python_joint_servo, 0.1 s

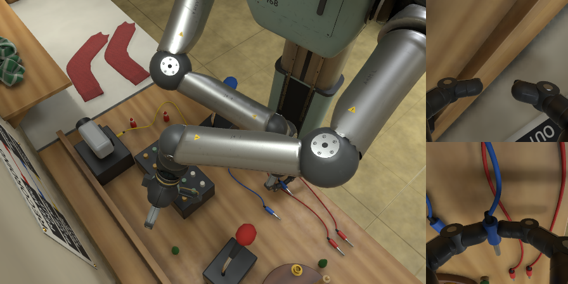R joints 60 -6 -116 94 -53 -35 22, 254 153 44, 4 24 -97, -94 33 5, 6, tips 0 -17 128, 23 96 135, 0 7 132, -23 86 142. L joints 76 5 -102 77 -60 -33 1, 603 -52 160, 43 -7 -90, 83 42 36, 25, tips 0 23 129, 23 -102 130, 0 -20 130, -23 -101 131. Torso joints 883. Base. Camera 737 265 1004, -41 -34 -85, -63 78 -1
right.servo_j([1.048, -0.107, -2.030, 1.641, -0.926, -0.616, 0.384])
right.gripper.move(0.006)
right.move_thumb(0.000, -0.017, 0.128)
right.move_index(0.023, 0.096, 0.135)
right.move_middle(0.000, 0.007, 0.132)
right.move_ring(-0.023, 0.086, 0.142)
left.servo_j([1.329, 0.091, -1.781, 1.348, -1.051, -0.579, 0.013])
left.gripper.move(0.025)
left.move_thumb(0.000, 0.023, 0.129)
left.move_index(0.023, -0.102, 0.130)
left.move_middle(0.000, -0.020, 0.130)
left.move_ring(-0.023, -0.101, 0.131)
torso.move(0.883)
base.move(0.000, 0.000, 0.000)

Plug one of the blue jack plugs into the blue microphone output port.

right.servo_j([0.999, -0.060, -1.999, 1.800, -1.024, -0.730, 0.683])
right.gripper.move(0.000)
right.move_thumb(0.000, -0.002, 0.120)
right.move_index(0.023, 0.089, 0.139)
right.move_middle(0.000, -0.018, 0.113)
right.move_ring(-0.023, 0.087, 0.141)
left.servo_j([1.327, 0.090, -1.783, 1.347, -1.049, -0.580, 0.012])
left.move_thumb(0.000, 0.022, 0.129)
left.move_index(0.023, -0.103, 0.129)
left.move_middle(0.000, -0.021, 0.130)
left.move_ring(-0.023, -0.104, 0.128)
